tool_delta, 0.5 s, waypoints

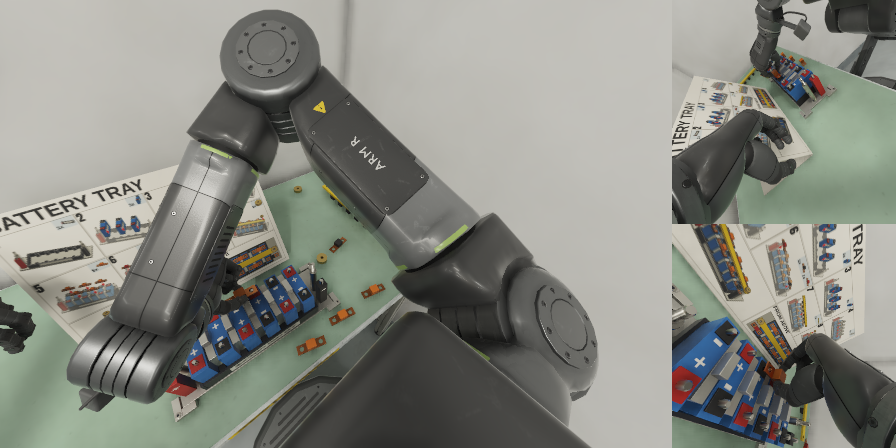R -170 421 193, 39 87 32, -58 -4 81, 5, tips 14 32 124, 16 59 126, 6 45 63, -10 42 56, -22 41 51. L -466 377 84, 0 100 0, -89 0 -45, 23, tips 15 -28 124, 24 -66 125, 6 -65 125, -10 -40 66, -21 -39 59. Base. Head -42 45. Camera 531, 3 74 67, 100 -5 0

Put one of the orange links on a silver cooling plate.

R502500503500500500495t502516494i503483494m500500500r500500500l501500501 L500500500500500500499t500500500i500500500m500500500r500500500l500500500 B500500500 E501500
